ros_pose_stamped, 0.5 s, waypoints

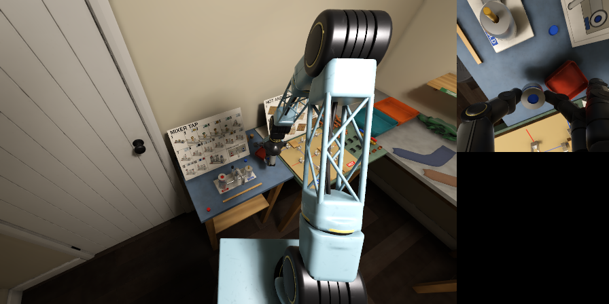R 653 -14 78, 7 1 -100, 100 4 7, 34, tips 0 -30 175, 30 104 173, 0 27 178, -30 102 173. Base. Camera 17 204 906, 64 1 -77, 1 -100 0
pose: {position: {x: 0.6525, y: -0.0137, z: 0.0778}, orientation: {x: 0.694, y: 0.719, z: 0.027, w: 0.024}}
gripper: {position: 0.0339}
thumb: {thumb_x: 0.0000, thumb_y: -0.0299, thumb_z: 0.1754}
index: {index_x: 0.0303, index_y: 0.1045, index_z: 0.1725}
middle: {middle_x: 0.0000, middle_y: 0.0273, middle_z: 0.1775}
ring: {ring_x: -0.0303, ring_y: 0.1024, ring_z: 0.1730}
base: {forward: 0.0000, left: 0.0000, turn_left: 0.000}

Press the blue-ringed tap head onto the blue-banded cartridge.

pose: {position: {x: 0.6023, y: 0.0854, z: 0.1342}, orientation: {x: 0.395, y: 0.918, z: 0.030, w: 0.013}}
gripper: {position: 0.0194}
thumb: {thumb_x: 0.0000, thumb_y: -0.0086, thumb_z: 0.1676}
index: {index_x: 0.0303, index_y: 0.1091, index_z: 0.1692}
middle: {middle_x: 0.0000, middle_y: -0.0039, middle_z: 0.1646}
ring: {ring_x: -0.0303, ring_y: 0.0990, ring_z: 0.1750}
